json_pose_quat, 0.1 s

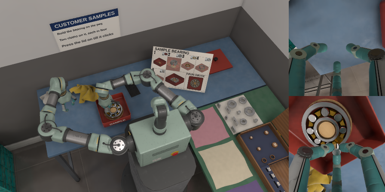R 426 202 86, 1 -1 -100, -35 94 -1, 13, tips 0 -15 145, 12 7 145, -13 7 145. L 484 438 165, 0 0 -100, 12 -99 0, 45, tips 0 30 147, 27 -15 146, -26 -15 147. Base. Camera -448 269 1560, 50 -19 -84, -35 -94 1
{"right": {"position": [0.426, 0.202, 0.086], "rotation": [0.003, -0.178, 0.984, -0.004], "gripper": 0.013, "thumb": [0.000, -0.015, 0.145], "index": [0.012, 0.007, 0.145], "middle": [-0.013, 0.007, 0.145]}, "left": {"position": [0.484, 0.438, 0.165], "rotation": [0.002, -0.998, -0.060, 0.000], "gripper": 0.045, "thumb": [0.000, 0.030, 0.147], "index": [0.027, -0.015, 0.146], "middle": [-0.026, -0.015, 0.147]}, "base": [0.000, 0.000, 0.000]}

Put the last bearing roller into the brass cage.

{"right": {"position": [0.422, 0.207, 0.064], "rotation": [0.003, -0.178, 0.984, -0.002], "gripper": 0.000, "thumb": [0.000, -0.010, 0.143], "index": [0.004, 0.003, 0.141], "middle": [-0.006, 0.004, 0.142]}, "left": {"position": [0.485, 0.438, 0.165], "gripper": 0.044, "index": [0.026, -0.015, 0.147], "middle": [-0.027, -0.015, 0.147]}}
